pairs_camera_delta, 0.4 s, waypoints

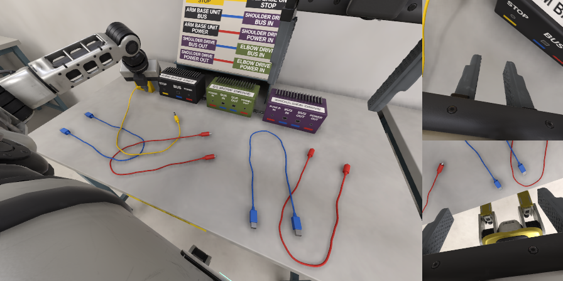R 141 -71 206, 0 66 75, 87 37 -33, 110. L -224 -198 610, -2 26 96, 100 -2 3, 30. Base. Head 30 49. Camera 426, 0 -66 -75

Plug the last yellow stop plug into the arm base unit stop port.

R: position x=+0 y=+0 z=+0 | L: position x=+91 y=+83 z=-22 rotation rx=-5.7 ry=-12.2 rz=-15.9 | base forward=+0 left=+0 turn_left=+0.0
